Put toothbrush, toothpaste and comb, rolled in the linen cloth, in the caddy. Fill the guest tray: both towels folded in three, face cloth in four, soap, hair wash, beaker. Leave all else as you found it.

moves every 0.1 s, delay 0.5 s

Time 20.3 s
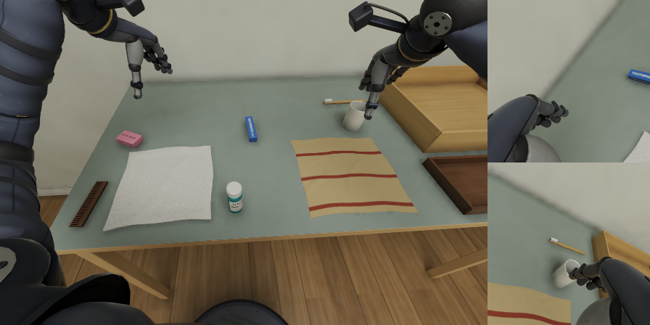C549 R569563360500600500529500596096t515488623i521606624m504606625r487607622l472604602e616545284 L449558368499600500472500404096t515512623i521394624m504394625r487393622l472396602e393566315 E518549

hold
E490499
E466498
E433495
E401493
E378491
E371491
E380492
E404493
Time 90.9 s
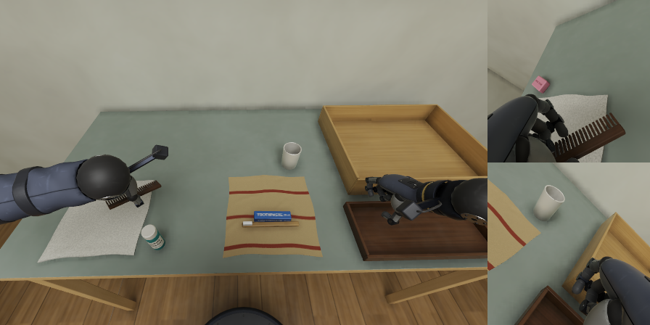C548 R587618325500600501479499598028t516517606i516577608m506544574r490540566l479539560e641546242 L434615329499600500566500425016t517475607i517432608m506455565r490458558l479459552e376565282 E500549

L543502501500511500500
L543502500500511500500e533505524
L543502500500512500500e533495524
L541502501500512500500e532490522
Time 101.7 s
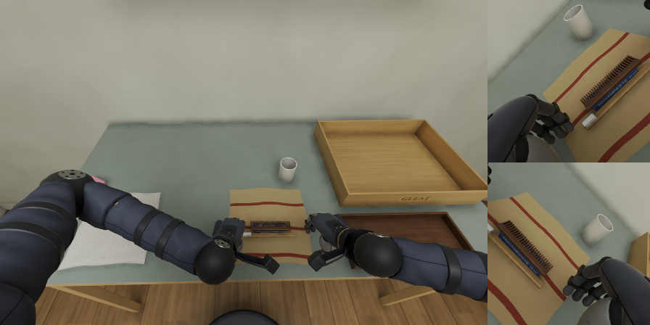C548 R550646311500600500476500597046t515515625i521575625m504576625r487576622l473579609e632582264 L496648309499600500485500401045t515483625i521424626m504422625r487423622l473421609e416585309 E500549

R500508498t500503499 L499507501t500494498i500504499m500502499
R500504499t500507498i500496499m500498499 Lt500497499i500502500m500501500
Rt500502500i500499500m500499500 L500501499t500494499i500503500m500502500
Rt500505500i500498500m500499500 Lt500495500i500503500m500502500
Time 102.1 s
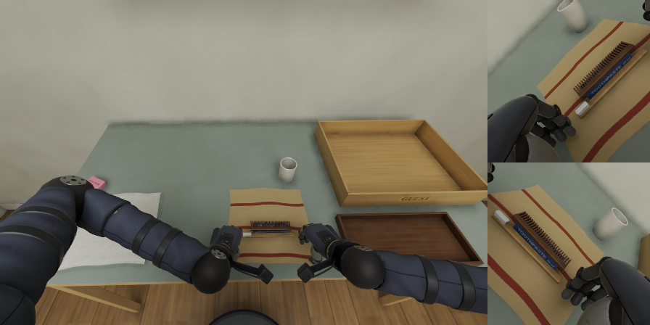C548 R548654309500600500476500597036t515520625i521570625m504571625r487570622l473575609e629587264 L494654307500600500484500401036t515479625i521429626m504427625r487428622l473425609e415587308 E500549

Rt500504500i500499500m500499500 Lt499502501i501499500m500501500
Rt500498500i500501500m500501500 L500500500
R500502500 L500502500i500497500
R500504500 L500504500t500502500
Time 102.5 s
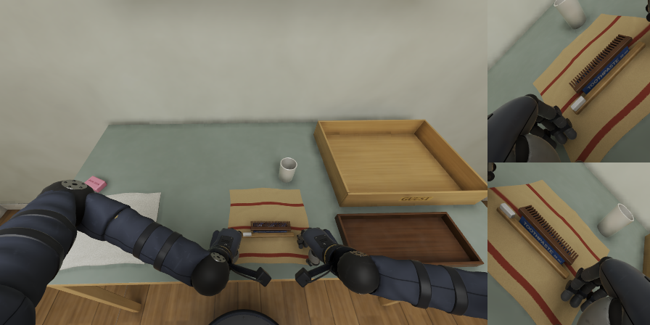C548 R547657308500600500476500597026t515527623i521567625m504568625r487569622l473571609e629588263 L494657307499600500484500401026t516473624i520433625m504431625r487431622l472429609e415589307 E500549

R500507499500499501500 L500507500501500500500
R500508499501499501500 L500509501e503502500
R501510499 L501510501501500500500
R500510500501500500500 L501509500502500499500
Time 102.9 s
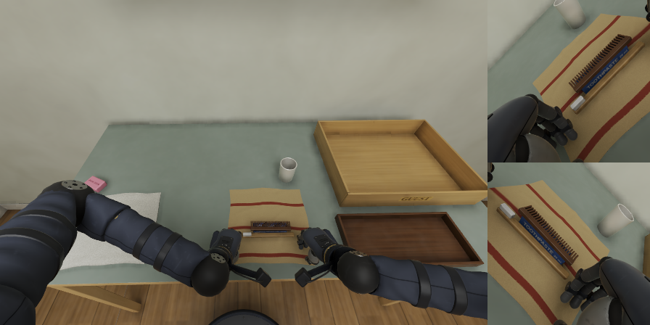C548 R547657308500600500476500597024t515528624i521567625m504568625r487569622l473571609e629589263 L494657307500600500484500401026t515473624i521433625m504432625r487431622l472429609e415589306 E500549

R500507500 L500507499
R500505500501500500500 L499505500
hold
R500503500
